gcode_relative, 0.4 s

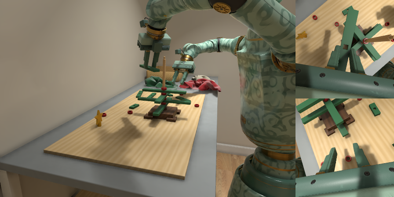R 434 -214 131, 33 60 -73, 87 -49 -2, 40. L 552 59 247, 19 -36 -91, -90 -44 -1, 23. Base. Camera 467 888 341, 11 -96 -26, -99 -11 0

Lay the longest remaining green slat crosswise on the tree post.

T1 G91 G1 X-25.7 Y-87.3 Z-24.4 A0.0 B0.0 C-11.1 S39.9
T2 G91 G1 X-7.8 Y-25.0 Z40.2 A0.5 B0.1 C-16.2 S0.0
